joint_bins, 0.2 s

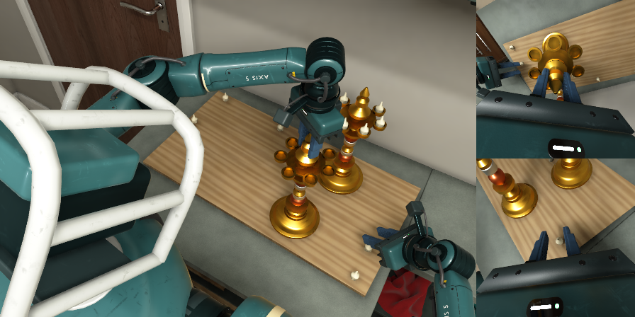R joints 29 61 -34 94 -82 57 -51, 503 -281 79, 35 62 -71, 87 -49 0, 30. L joints 100 -8 -80 56 -87 103 -147, 490 -93 283, 0 0 -100, 54 84 0, 27. Torso joints 414. Base. Camera -52 -268 927, 53 33 -78, 53 -85 0

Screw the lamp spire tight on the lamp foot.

128 128 128 128 128 128 128 70 128 128 128 128 128 128 84 97 128 128 128 128
